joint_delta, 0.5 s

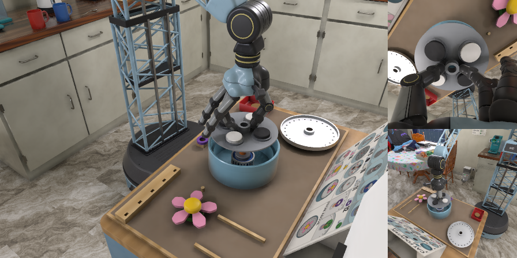R joints 56 79 52 79 111 -56 -41, 754 -348 168, 0 0 -100, -59 -81 0, 31, tips 0 -29 176, 30 111 167, 0 25 178, -30 110 168. Torso joints 783. Camera 1179 -950 666, -59 57 -58, 71 70 -4

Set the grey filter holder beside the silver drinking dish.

R490496501507500500515485t500502500i500498501m500495498r500498501
